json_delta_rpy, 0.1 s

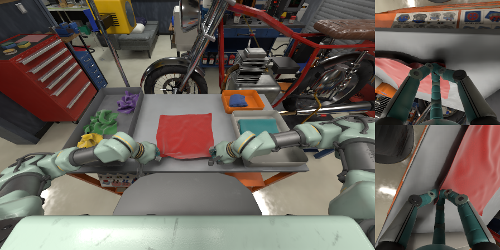R 359 -131 916, 28 27 -92, 96 1 29, 0, tips 0 -6 149, 7 6 148, -1 8 146. L 354 148 918, 28 -26 -92, -43 83 -36, 0, tips 0 1 145, 7 -1 148, -5 -8 147. Base. Head 0 52. Camera 100 0 1489, 61 0 -79, 0 -100 0

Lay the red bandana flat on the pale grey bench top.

{"right": {"position": {"x": -0.7, "y": 0.4, "z": -0.1}, "grip": 0.22}, "left": {"position": {"x": -0.8, "y": -0.2, "z": -0.5}, "rotation": {"roll": 0.1, "pitch": 0.2, "yaw": 0.1}, "grip": 0.20}}
